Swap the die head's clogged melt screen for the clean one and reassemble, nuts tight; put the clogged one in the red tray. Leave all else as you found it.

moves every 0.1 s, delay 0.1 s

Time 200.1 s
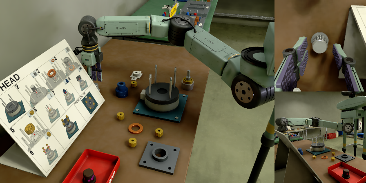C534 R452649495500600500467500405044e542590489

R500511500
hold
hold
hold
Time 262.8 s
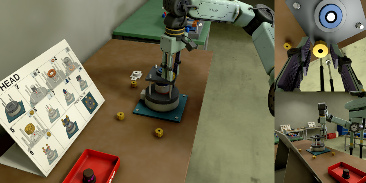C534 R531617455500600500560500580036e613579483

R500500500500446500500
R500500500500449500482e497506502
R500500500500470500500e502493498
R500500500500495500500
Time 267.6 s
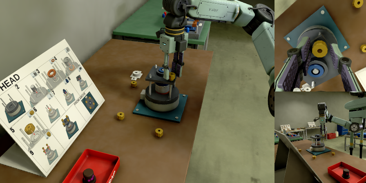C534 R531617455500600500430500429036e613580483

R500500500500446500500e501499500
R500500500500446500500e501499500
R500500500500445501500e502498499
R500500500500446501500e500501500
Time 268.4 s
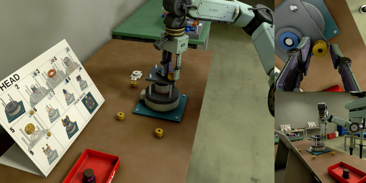C534 R531617455500600500568500427036e613580483

R500500500500445500500e500500500
R500500500500447500500e501498499
R500500500500445500500e500500500
R500500500500445500500e500497499
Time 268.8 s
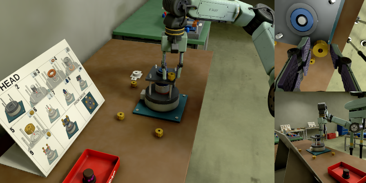C534 R531617455500600500600500499036e613579483

R500500500500445500500e499503501
R500500500500446500500e500502501
R499500500500447500500e500501501
R500500500500446500500e501499500
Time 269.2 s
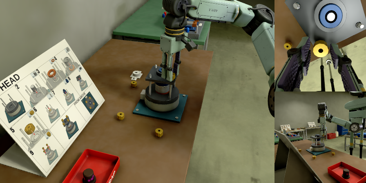C534 R531617455500600500561500579036e613580483

R500500500500446500500e499508503
R500500500500450500482e497509503
R500500500500470500500
R500500500500495500500
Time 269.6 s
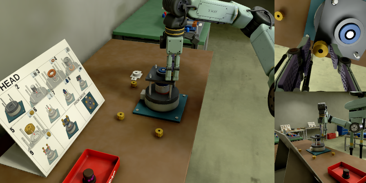C534 R531617455500600500499500600030e612582484

R500500500500523500500e506488496
R500500499500544500500
R500500499500552500500
R500500499500554500500e510474489
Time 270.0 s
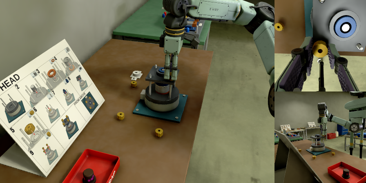C534 R531617455500600500541500591027e614578482

R500500499500553500500e505486494
R500500499500554500500e502495498
R500500499500553500500e500499500
R500500499500553500500e499501501
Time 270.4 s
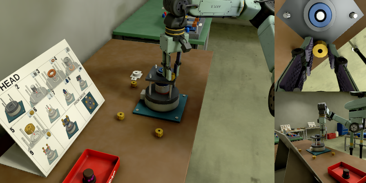C534 R531617455500600500594500533026e616571479

R500500499500553500500e500499499
R500500499500553500500e499501500
R500500499499554500500e501500500
R500500499499554500500e500499500
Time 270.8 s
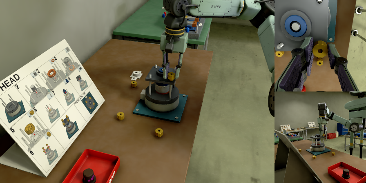C534 R531617455500600500589500455026e616571479

R500500499500553500500e499501500
R500500499500554500500e498502501
R499500499500554500500e498503502
R499500500500554500500e498502501
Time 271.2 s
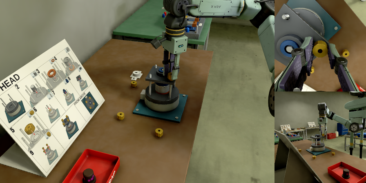C534 R531617455500600500519500402026e616571479

R500500500499553500500e500499499
R500500500500554500500e500501500
R500499500500554500500e500500500
R500499500500554500500e500500500
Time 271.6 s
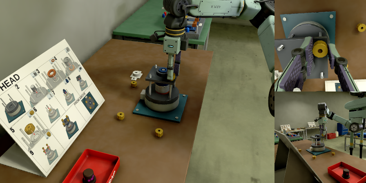C534 R531617455500600500443500418026e616571479

R500499500500554500500e499500500
R500499500500554500500e500498499
R500499500500554500500e500500500
R500499500500554500500e500499500
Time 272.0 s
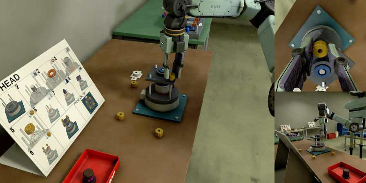C534 R531617455500600500403500476026e616571479

R500499500500553500500e500499500
R500499500500555500500e500500500
R500499500500554500500e501497498
R500499500500549500500e499501500
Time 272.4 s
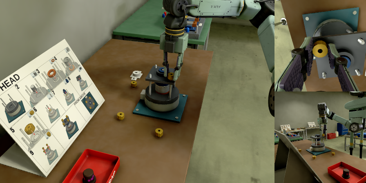C534 R531617455500600500421500562026e616570479

R500499500500531500500e498505503
hold
hold
R500499499500500500500
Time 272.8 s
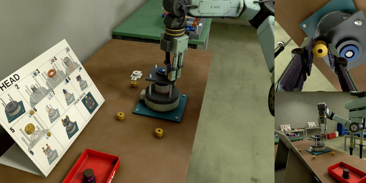C534 R531617455500600500441500581026e616572480

hold
R500499499500500500515
R500499500500501500510
R500499500500499500500
R500500500500480500500
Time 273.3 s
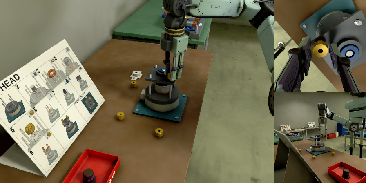C534 R531617454500600500442500581037e616571480

R500500500500458500500
R500501500500448500500
R500501501500446500500e495514505
R500500500500447500500e498506502
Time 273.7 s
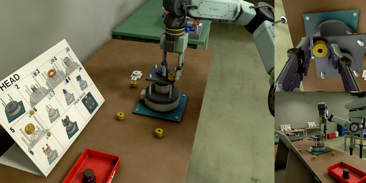C534 R531617454500600500405500532036e614578482

R500500500500446500500e500500500
R500500500500446500500e499503501
R500500500500446500500e499502501
R500500500500445500500e501499500
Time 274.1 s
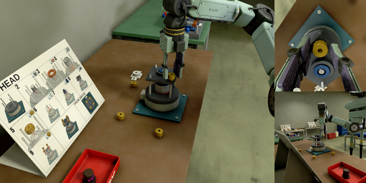C534 R531617455500600500411500454036e613579483

R500500500500445500500e500500500
R500500500500447500500e502498499
R500500500500446500500e501499500
R500500500500446500500e501499500
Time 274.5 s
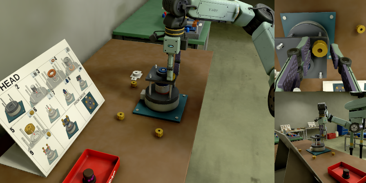C534 R531617455500600500473500404036e613579483

R500500500500446501500e499503501
R500500500500445500500e500502501
R500500500500446500500e500498499
R500500500500447500500e500500500
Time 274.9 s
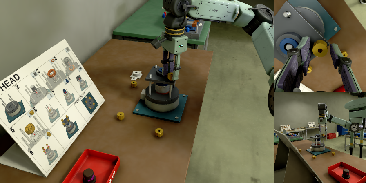C534 R531617455500600500561500421036e613579483

R500500500500446500500e501498499
R500500500500445500500e500500500
R500500500500445500500e501499500
R500500500500446500500e501497499
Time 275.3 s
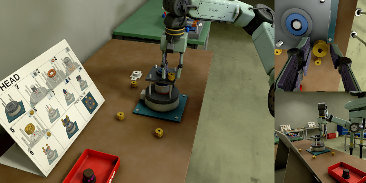C534 R531617455500600500599500489036e613579483

R500500500500445500500e500500500
R500500500500447500500e499503501
R500500500500446500500e498503501
R500500500500446500500e501498499
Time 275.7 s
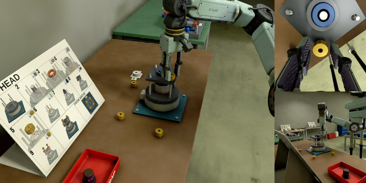C534 R531617455500600500582500557036e613580483

R500500500500445500500e499503501
R500500500500445500500e500502501
R500500500500450500482e498503501
R500500500500471500500
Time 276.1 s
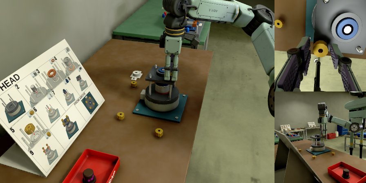C534 R531617455500600500514500599036e613580483

R500500500500496500500
R500500500500522500500
R500500499500543500500
R500500499500553500500e510474490
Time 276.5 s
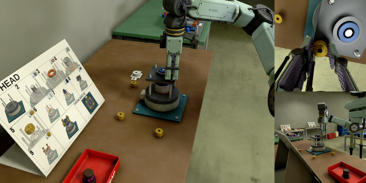C534 R531617455500600500521500598027e613580483

R500500499500555500500
R500500499500555500500e505486494
R500500499500553500490e500501500
R500500499500553500500e500500500
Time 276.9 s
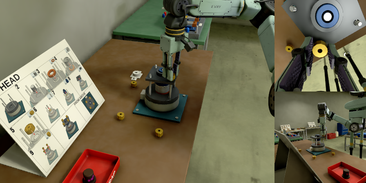C534 R531617455500600500590500543026e616571479

R500500499500554500500e499501501
R499500499500553500500e499499500
R499500499499553500500e499500500
R499499499499553500500e499501500
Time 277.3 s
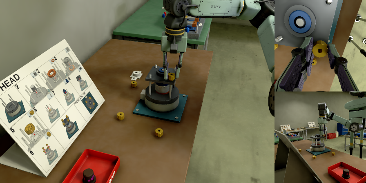C534 R531617455500600500596500473026e616571479

R499499499500553500500e500498499
R499499499500554500500e499500500
R499499500500555500500e500499500
R499499500500553500500e500500500
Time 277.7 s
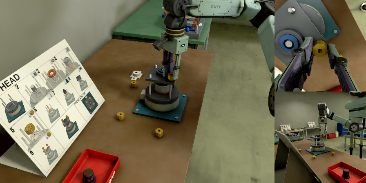C534 R531617455500600500548500412026e616571479

R499499500500553500500e499501501
R499499500500553500500e500498499
R499499500500554500500e500500500
R500499500500554500500e501500500
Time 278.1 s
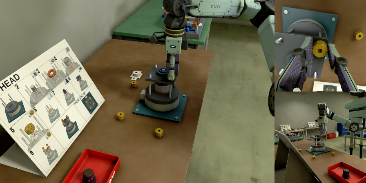C534 R531617455500600500469500405026e616570479

R500499500500553500500e500500500
R500499500500555500500e499504502
R500499500500553500500e500502501
R500499500500554500500e500500500
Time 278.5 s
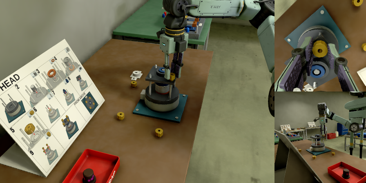C534 R531617455500600500406500466026e616571479

R500499500500554500500e500500500
R500499500500554500500e501497499
R500499500500554500500e500500500
R500499500500555500500e500499499
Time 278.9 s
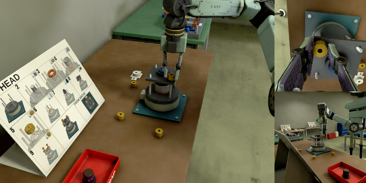C534 R531617455500600500406500534026e616571479

R500499500500551500500e500501500
R500499500500531500500
hold
R500499499500502500500
